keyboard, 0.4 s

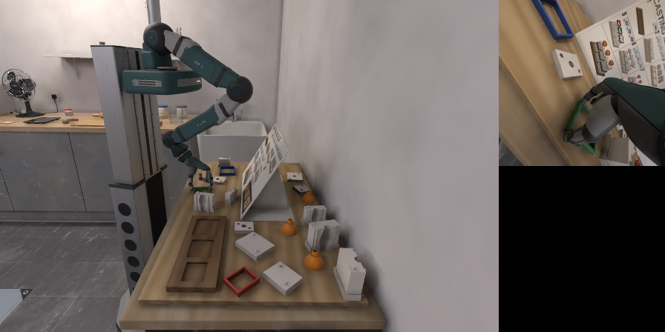R -196 498 1029, 5 95 -30, 98 0 18, 44, tips 14 6 124, 16 86 126, 6 45 64. Base. Camera 528, 1 36 93, 100 -2 0

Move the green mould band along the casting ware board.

> a6 f1 s1 k8 q10 l3 x15 thumb -1 -1 0 index 0 1 0 middle 0 -1 3
